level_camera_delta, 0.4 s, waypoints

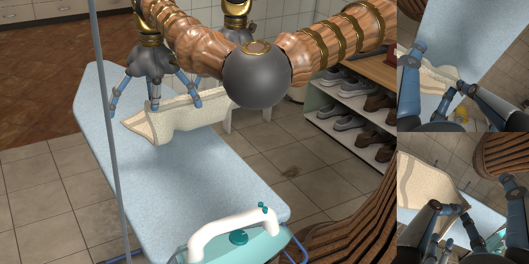R 98 562 1094, 0 100 0, 24 0 -97, 0, tips 0 -19 176, 115 0 177, -1 0 177, -116 0 177. L -109 568 990, 0 100 0, 24 0 -97, 0, tips 0 -9 174, 116 0 177, 1 -29 176, -115 0 177. Camera 1629, 0 54 84, 100 -1 0

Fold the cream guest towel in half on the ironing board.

R518509462500500500499t500519488i501500500m501468474r499500499 L516508461500500500499t500485489i500500499m499528484r499500500
